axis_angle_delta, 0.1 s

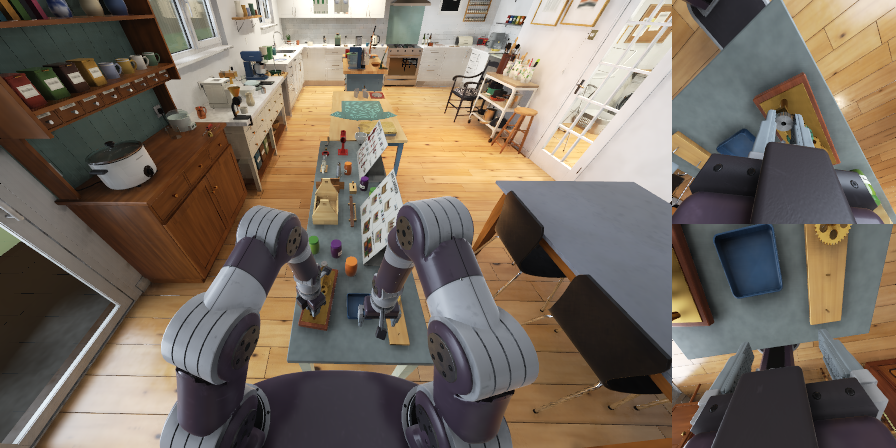R 325 -131 134, 0 0 -100, 0 -100 0, 94. L 379 81 104, -1 0 -100, 73 69 0, 24. Base. Camera 25 0 865, 72 0 -70, 0 -100 0

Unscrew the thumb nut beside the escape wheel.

right position: 0.0 0.0 0.0; rotation: -0.09 -1.00 -0.04 0.1
left position: 0.0 0.0 0.0; gripper: 3.8
base: 0.0 0.0 0.0
